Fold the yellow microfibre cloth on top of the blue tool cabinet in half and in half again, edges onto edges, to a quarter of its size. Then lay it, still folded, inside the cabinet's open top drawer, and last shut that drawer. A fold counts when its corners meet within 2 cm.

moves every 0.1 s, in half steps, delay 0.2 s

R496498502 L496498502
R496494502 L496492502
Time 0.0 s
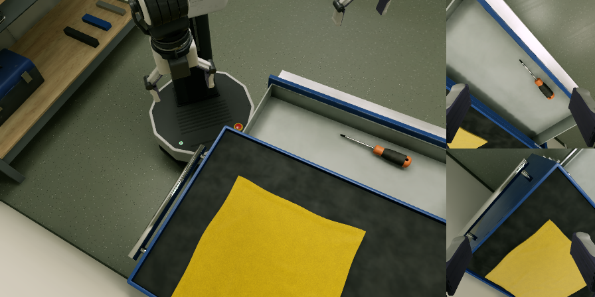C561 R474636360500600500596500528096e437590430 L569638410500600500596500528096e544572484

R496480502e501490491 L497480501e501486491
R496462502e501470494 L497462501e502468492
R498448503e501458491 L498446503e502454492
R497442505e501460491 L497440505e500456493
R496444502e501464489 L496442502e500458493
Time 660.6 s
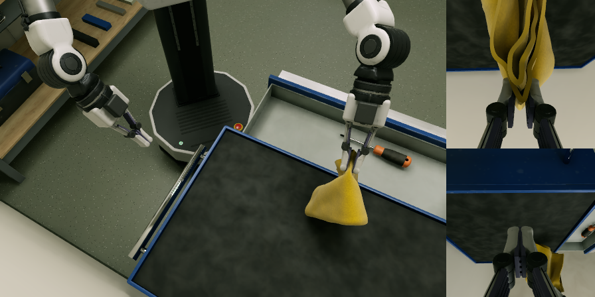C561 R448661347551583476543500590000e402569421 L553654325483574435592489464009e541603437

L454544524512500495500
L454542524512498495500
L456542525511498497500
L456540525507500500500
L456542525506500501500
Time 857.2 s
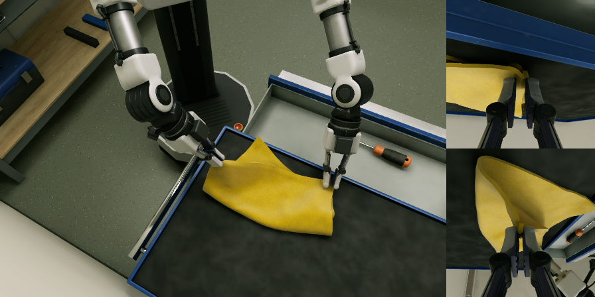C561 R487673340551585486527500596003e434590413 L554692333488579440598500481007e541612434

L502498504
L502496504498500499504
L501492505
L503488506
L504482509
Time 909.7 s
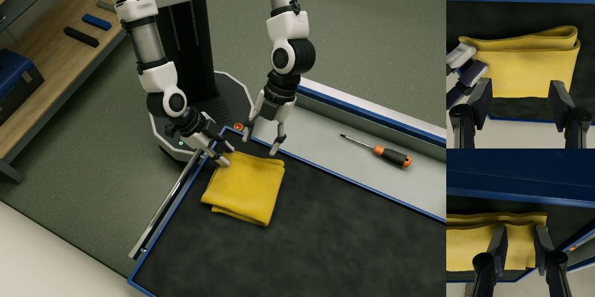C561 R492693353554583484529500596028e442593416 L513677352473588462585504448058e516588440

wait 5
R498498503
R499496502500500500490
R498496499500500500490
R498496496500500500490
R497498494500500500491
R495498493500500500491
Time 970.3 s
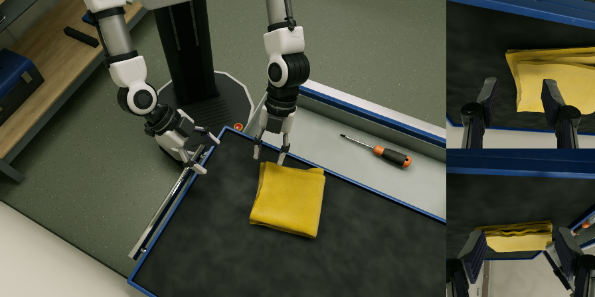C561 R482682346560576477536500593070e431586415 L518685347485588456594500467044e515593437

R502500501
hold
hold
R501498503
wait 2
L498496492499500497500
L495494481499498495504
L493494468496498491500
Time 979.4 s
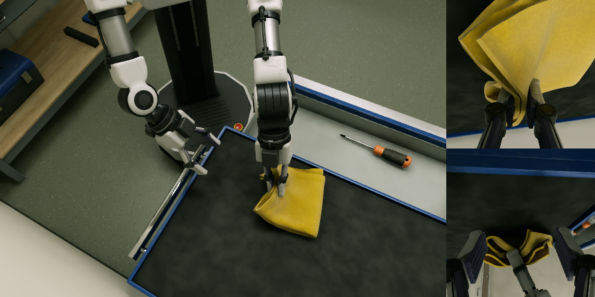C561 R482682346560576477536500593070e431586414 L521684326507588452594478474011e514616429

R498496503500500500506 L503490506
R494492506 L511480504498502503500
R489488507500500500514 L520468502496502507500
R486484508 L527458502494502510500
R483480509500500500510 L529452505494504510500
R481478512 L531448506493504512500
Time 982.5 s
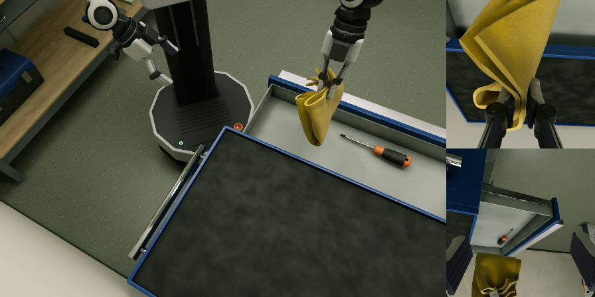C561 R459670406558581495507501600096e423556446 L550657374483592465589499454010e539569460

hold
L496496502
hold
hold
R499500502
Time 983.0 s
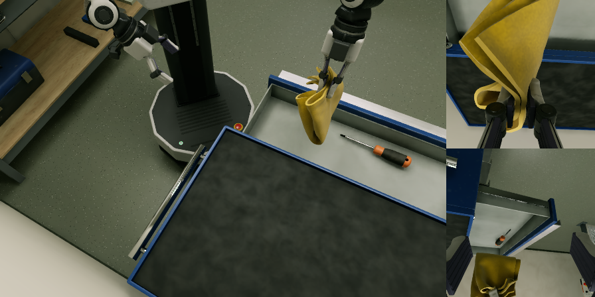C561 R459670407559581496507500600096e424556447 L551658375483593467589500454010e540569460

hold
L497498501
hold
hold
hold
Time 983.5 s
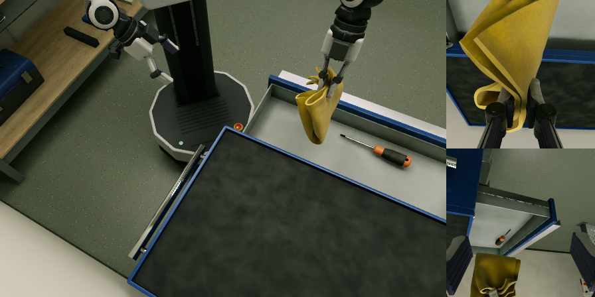C561 R459670407559581496507500600096e424556446 L551658375483593467589500454010e539569460

hold
hold
hold
hold
hold
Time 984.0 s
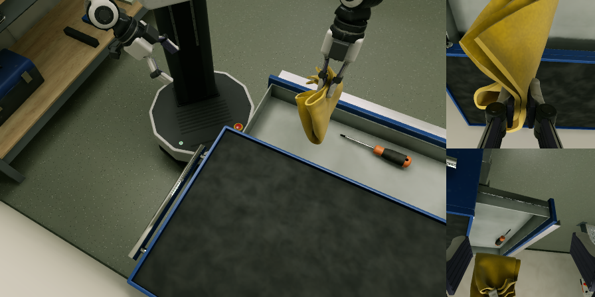C561 R459670407559581496507500600096e424556446 L550658375483593467589500454010e539569460

hold
hold
hold
L505512499502502501500
L511530493502502504500
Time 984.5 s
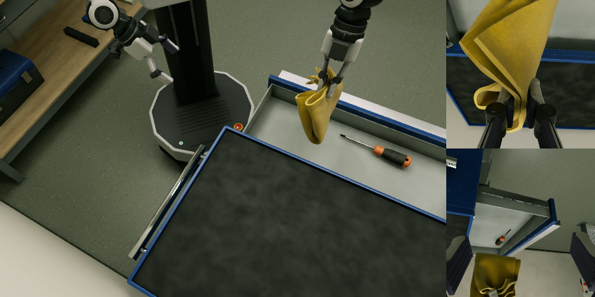C561 R459670407559581496507500600096e424556446 L550658375483593467589500454010e539569460

L520550486503502506500
L523560483505502507500
L522564485506502506500
L518562489506502506500
L510560494504502505500
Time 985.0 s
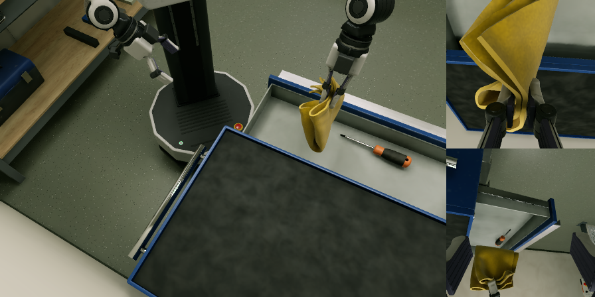C561 R459670407559581496507500600096e424556446 L554667372479593470588504453010e544577455

L505558499503500506500
L503558499504500505500
L500556500506500506500
L494552503507500508500
L486548508507500511500
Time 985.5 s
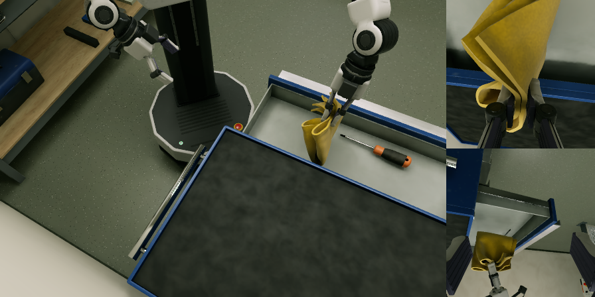C561 R459670407559581496507500600096e424556447 L557682370474593474587511453010e549588448

L476542514507500511500
L470536520509502512500
L466532520509502512500
L466530520511502513500
L463530520510500515500
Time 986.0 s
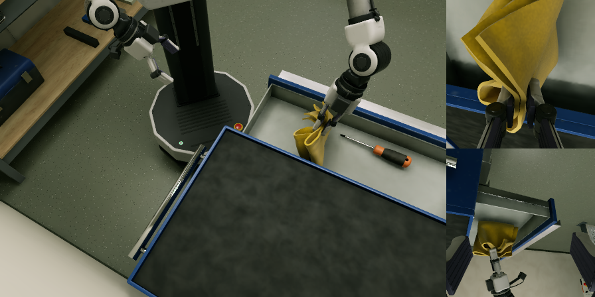C561 R459670407559581496507500600096e424556447 L553694372467592480586521453010e550597443

L463528520510500515500
L465530521508500514500
L468528519509502512500
L471530518509502512500
L476528514508502509500
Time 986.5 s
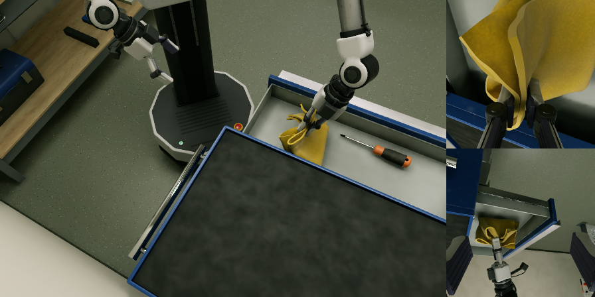C561 R459670407559581496507500600096e424556447 L545702376457589488583534455010e549602440

L481522512507500508500
L486512508505500507500
L493504505
hold
hold
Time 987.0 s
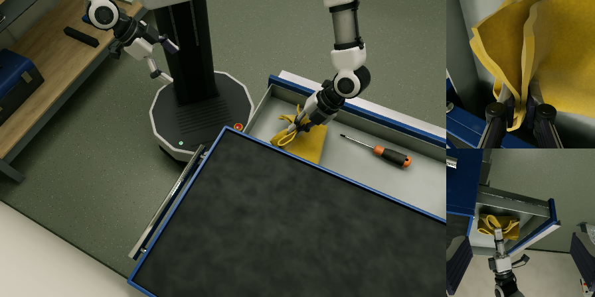C561 R459670407559581496507500600096e424556447 L540709379450586494579543457010e548607438

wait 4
L493502505499500497500
L488508509497500494500
L480514514494500490500
L478516515494500487500
L475518516492498486500
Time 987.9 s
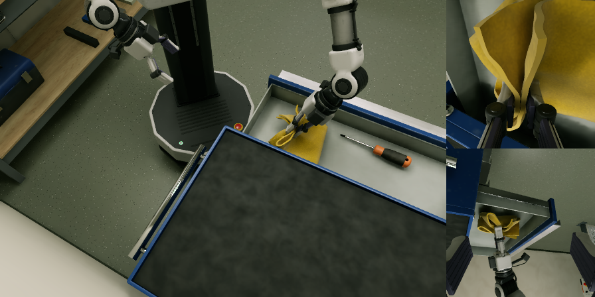C561 R459670407559581496507500600096e424556447 L539710380451587493580542457010e547607437

L476518514493498484500
L477520512491500483500
L480520511491500483500
L485516510492500486500
L491510508494500490500
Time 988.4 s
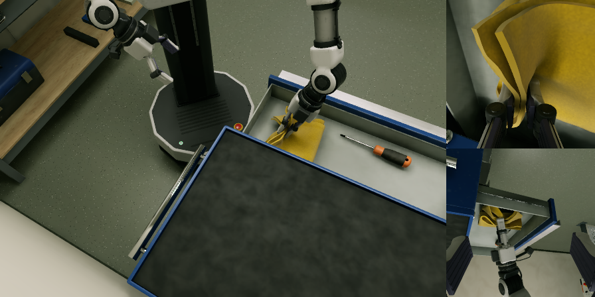C561 R459670407559581496506500600096e424556447 L533715383462591487585529455010e540603437

L494504506
L497502505499500497500
hold
L499498502
hold
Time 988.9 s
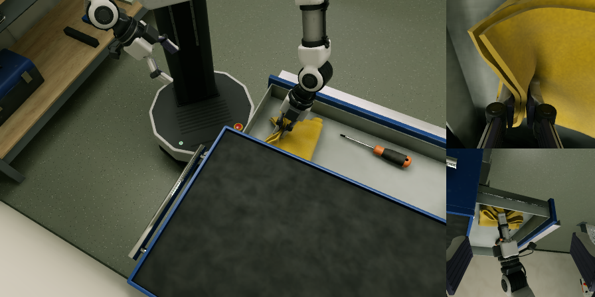C561 R459670407559581496506500600096e424556446 L531718384468593484586521454010e536601436

L497500501494502490500
L495504501486504476500
L494504503484504472500
L495500504490502481500
hold
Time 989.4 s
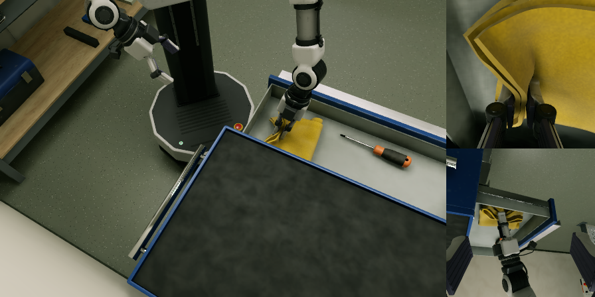C561 R459670407559581496507500600096e424556446 L531719384477595479587510452010e533600436

hold
hold
hold
hold
hold
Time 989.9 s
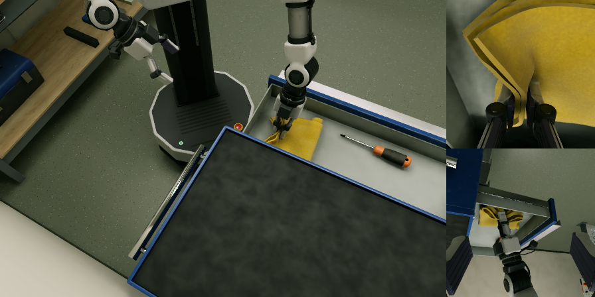C561 R459670407559581496506500600096e424556446 L530719384482596477587505451010e529599436

L499500502
hold
hold
hold
L498500503
L498504503
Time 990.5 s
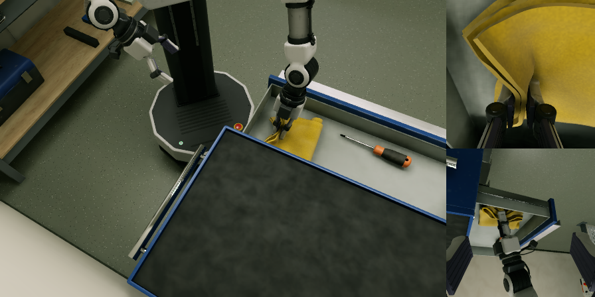C561 R459670407559581496507500600096e424556446 L530719384482596477587505451010e529599436

L501508503
L501512503
L501512503
L499498502
L499494502
hold
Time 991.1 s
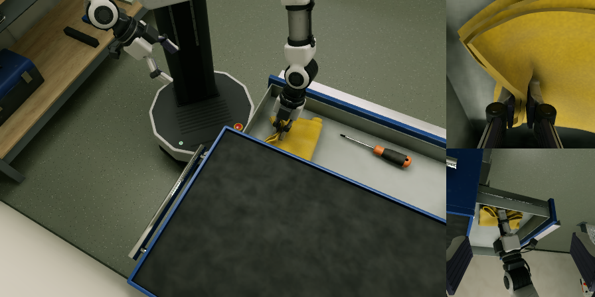C561 R458670407559581496507500600096e424556446 L530720384482596477587505451010e530600435

hold
hold
hold
L494500506500500500512
L491500508500500500524
L488500509
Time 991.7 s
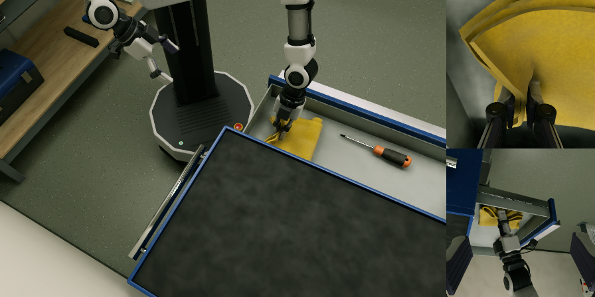C561 R459670407559581496506500600096e424556446 L530720384482596477587505451010e529600435

L486498508498500499521
L485498510
L487498511500500500512
L487498511
L488498509
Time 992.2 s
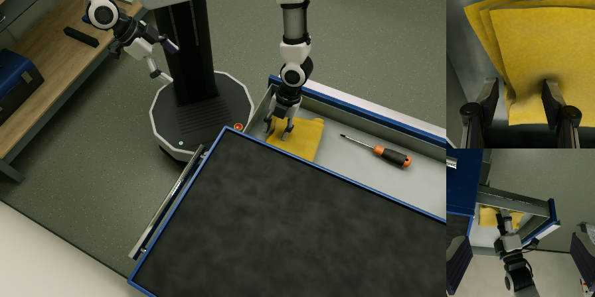C561 R458670407559581496507500600096e424556446 L528720385482596477587504451046e526599435

hold
hold
hold
L498502503
L499504502
L504502500
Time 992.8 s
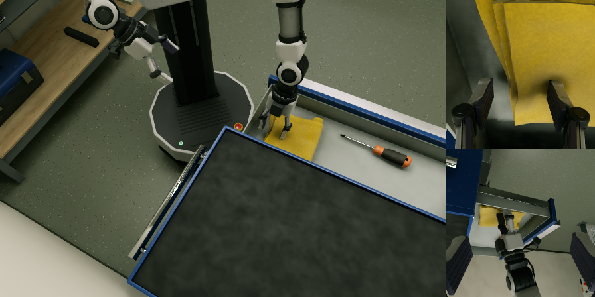C561 R458670407559581496506500600096e424556446 L525720387482596477587504451056e524598435

L511500497
L515500495
L517500494
L517500494
L515500495
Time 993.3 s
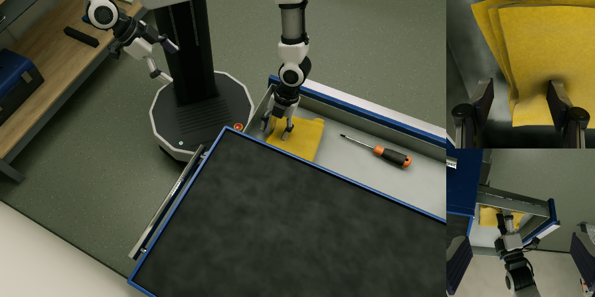C561 R458670407559581496507500600096e424556446 L527720386482596477587505451056e526599435

L509500496
hold
hold
hold
L498490503
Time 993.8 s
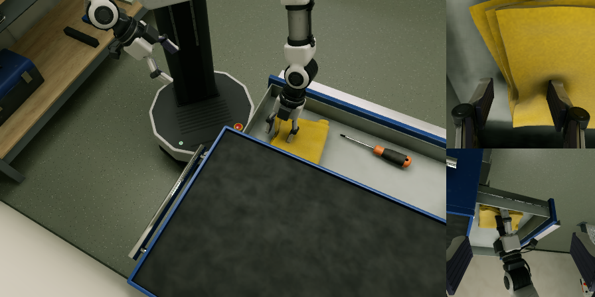C561 R458670407559581496507500600096e424556446 L530720384482596477587505451056e529600435

L500480504499500502500
L500470507
L502466513499500502492
L505472524498500499500
L509484533499500497485
L510490538498498496500
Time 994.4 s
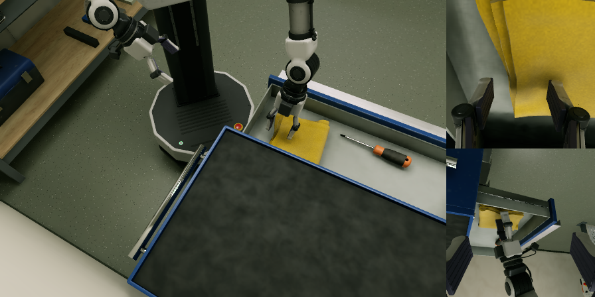C561 R459670407559581496506500600096e424556446 L531715385481595476587505451056e529596437

L510494538498498496497
L509496533499498497500
L505498524
L501498514
hold
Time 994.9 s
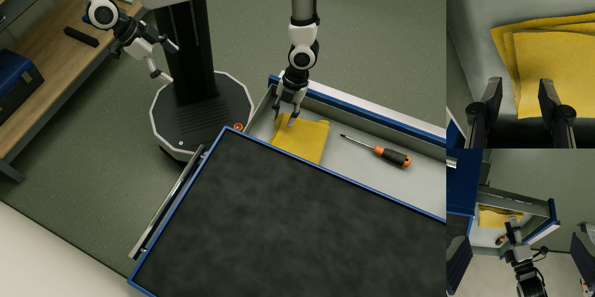C561 R459670407559581496506500600096e424556446 L533713393484595475588502452038e531590441

hold
hold
L499506502508496493500
L501512503516490488500
L501518503520488486500
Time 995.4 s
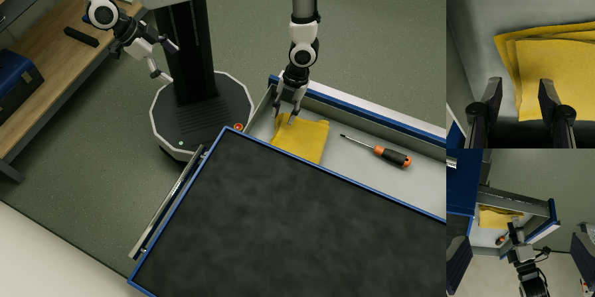C561 R459670407559581496507500600096e424556446 L534713394484596475588502452038e531590441

L502516504520488486500
L501510505512492491500
L501502503505496496500
hold
hold
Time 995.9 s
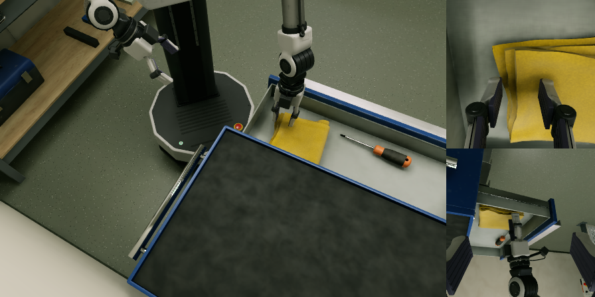C561 R458670407559581496507500600096e424556447 L534716394495599488592500460038e525593438

hold
L498502503
L498506503
L500510504
L501510503
L499510502
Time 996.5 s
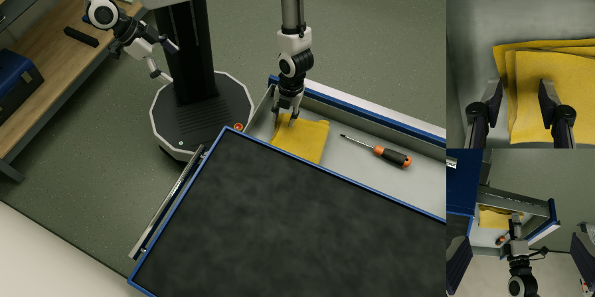C561 R458670407559581496507500600096e424556446 L534717394495599488592499460038e525594438

L499510502
hold
L498502503
hold
hold
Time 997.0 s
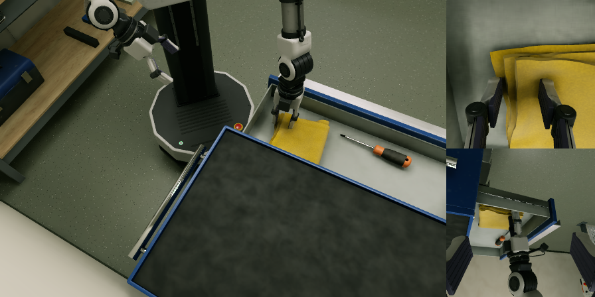C561 R459670407559581496507500600096e424556446 L534720394495599488592499460038e526596437

hold
L501500503
L501502503500500500492
L503502499
L505500499500500500484
L508498498
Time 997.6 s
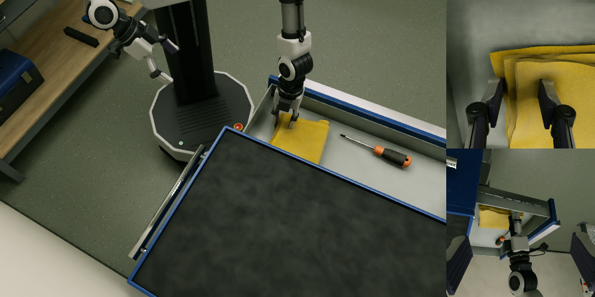C561 R458670407559581496507500600096e424556446 L534720394495599488592499460033e526596437

L508498498500500500490
L508496498500500500490
L507496500500500500493
L507496500500500500494
L504498500
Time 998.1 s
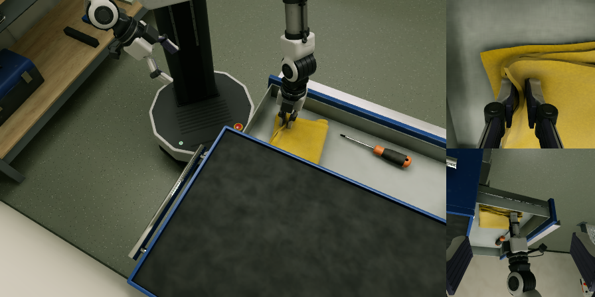C561 R458670407559581496507500600096e424556446 L536720393495599489592500460009e528596437

L502498501
hold
hold
L499494502
L501486503
L502480501
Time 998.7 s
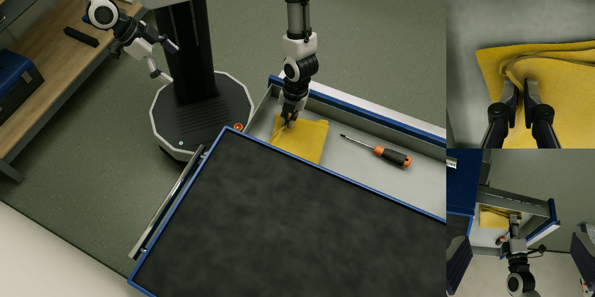C561 R458670407559581496507500600096e424556446 L537719393495599489592500460007e529596437

L502476501
L500472500
L501474503
L499480502
L500486500
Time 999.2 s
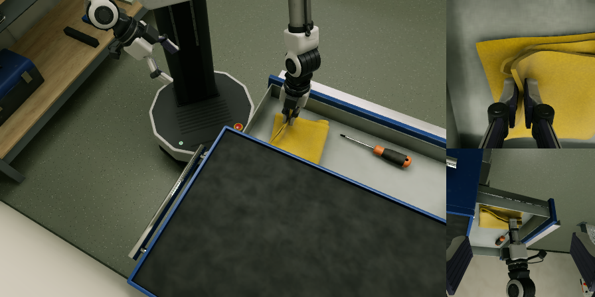C561 R459670407559581496506500600096e424556446 L538714393495599489592500460007e528593439

L500492500
hold
hold
hold
L503488499499500497500
L508476498499500495500
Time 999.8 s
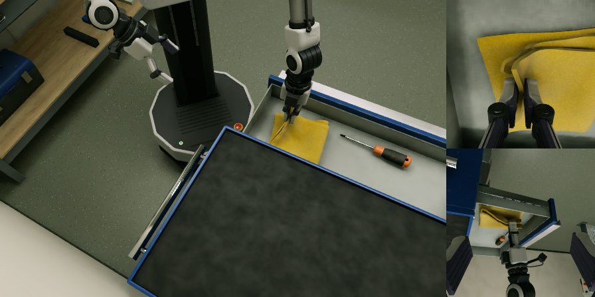C561 R459670407559581496507500600096e424556446 L538712393495599489592500460007e528591440

L513464494498500492500
L516458493496500491500
L518456489494500490500
L519456490494500490500
L520458489494500487500
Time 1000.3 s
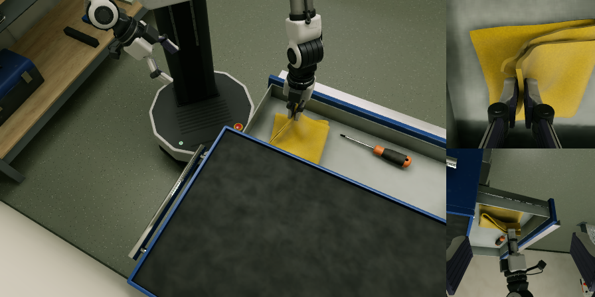C561 R459670407559581496506500600096e424556446 L541705391501599487591494460007e527587442

L521456487493500484500
L521458487493500484500
L520460489495500485500
L517468491495500488500
L511476493496498491500
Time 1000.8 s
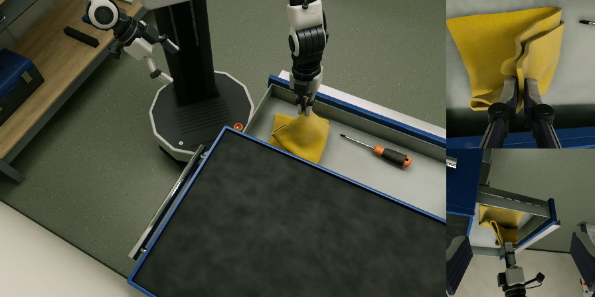C561 R459670407559581496506500600096e424556446 L546695388512598481590482461007e526581446

hold
L502496501499500497500
hold
hold
hold
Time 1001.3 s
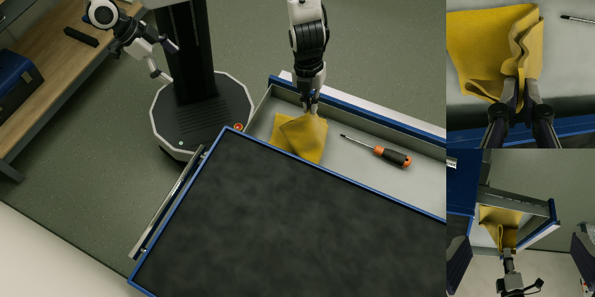C561 R459670407559581496507500600096e424556446 L549691386517596479589476461007e524579447

hold
hold
hold
hold
hold
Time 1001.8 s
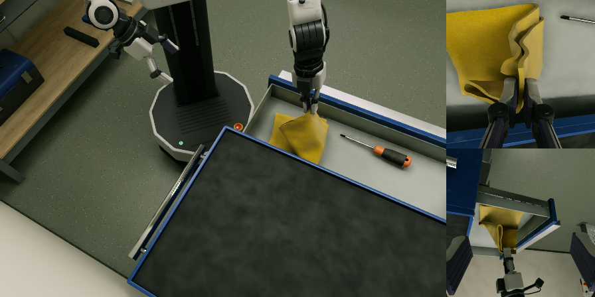C561 R459670407559581496507500600096e424556446 L549691386517596479589476461007e524579447

hold
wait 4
L491500504499494506500
L483506506498486515500
L474512508498480524500
L472516509497476529500
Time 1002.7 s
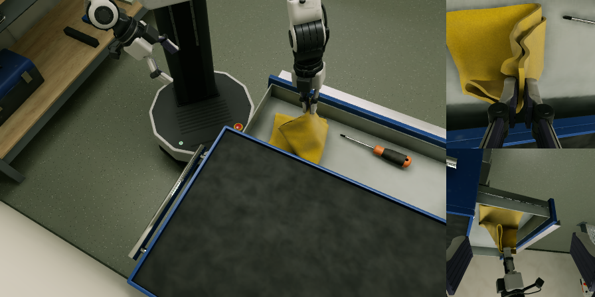C561 R459670407559581496507500600096e424556446 L548691386515597479591478464007e524579447

L470518508498478527500
L473522507499482525500
L474524506500486521500
L477524508498488520500
L480520507498490515500
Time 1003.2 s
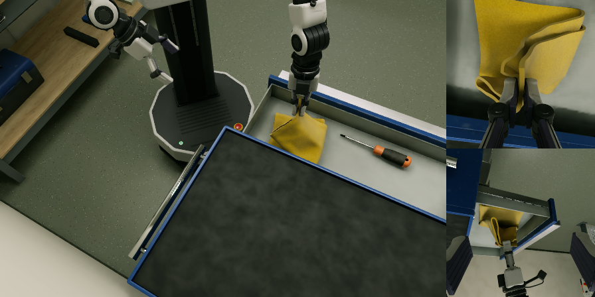C561 R459670407559581496507500600096e424556446 L541696388498598480598498481006e527581446

L487512506499492511500
L494504503
hold
hold
hold
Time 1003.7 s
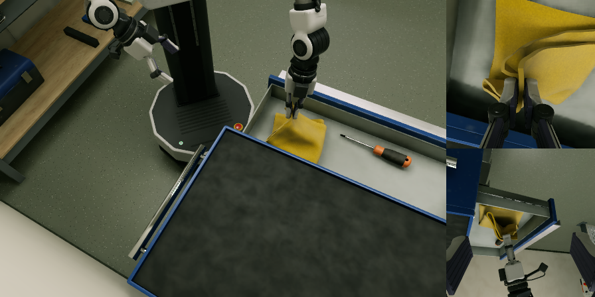C561 R459670407559581496507500600096e424556446 L538700388491597478599507487006e529583445

L493504500501500503500
L489510499
L485518498500500504500
L484522500501502505500
L486522504502506504500
L488522509504512498500
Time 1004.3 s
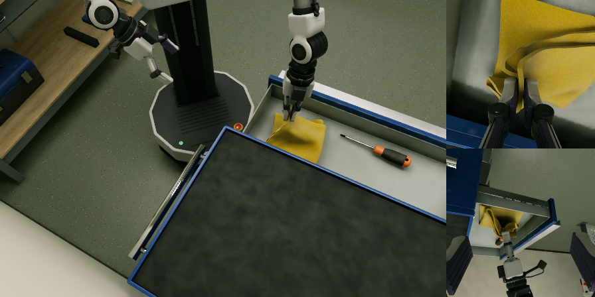C561 R459670407559581496507500600096e424556446 L536703388488597479599509487006e529585444

L488524514505514496500
L488524514506516494500
L489524515506516494500
L493524517506518494500
L494524519506518494500
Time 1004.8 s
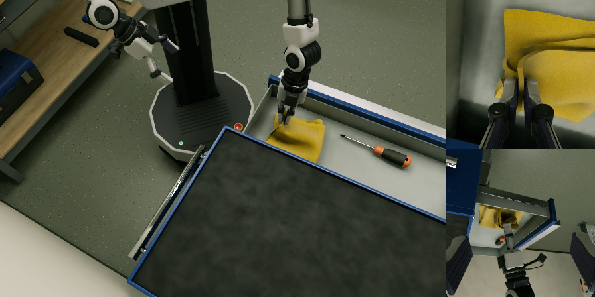C561 R459670407559581496507500600096e424556446 L533709390489598484597508477006e527589440

L495522520504518493500
L496516516503514495500
L499510511502508497500
L499504506501504498500
hold
